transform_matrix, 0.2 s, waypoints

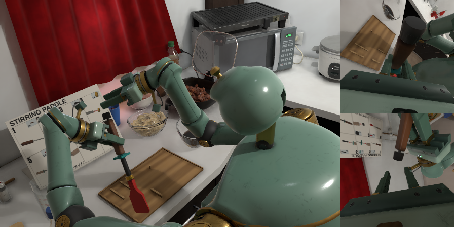R 564 -4 1326, 75 54 -38, -59 81 -1, 40. L 519 23 1204, -26 -72 -65, -88 -11 47, 26. Base. Camera -174 564 1801, 56 -65 -51, -79 -61 -8
right matrix: -0.306 -0.590 0.747 0.564 -0.233 0.807 0.542 -0.004 -0.923 -0.008 -0.384 1.326; gripper: 0.040
left matrix: 0.409 -0.875 -0.258 0.519 -0.690 -0.112 -0.715 0.023 0.597 0.471 -0.650 1.204; gripper: 0.026
base: 0.000 0.000 0.000

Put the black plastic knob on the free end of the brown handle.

right matrix: -0.279 -0.691 0.667 0.557 -0.360 0.719 0.594 0.001 -0.890 -0.074 -0.450 1.335
left matrix: 0.304 -0.930 -0.205 0.520 -0.729 -0.089 -0.678 0.036 0.613 0.355 -0.706 1.210; gripper: 0.000
